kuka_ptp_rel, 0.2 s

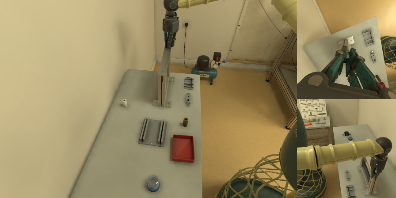R joints 127 54 48 88 111 81 -39, 793 -463 259, 0 0 -100, -89 45 0, 8. Torso joints 630. Base. Camera 530 511 799, 28 -65 -71, -93 -36 -3

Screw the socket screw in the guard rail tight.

PTP_REL {A1 1.71, A2 -0.52, A3 -2.36, A4 0.98, A5 0.65, A6 -1.26, A7 22.25}
GRIP(0.0)
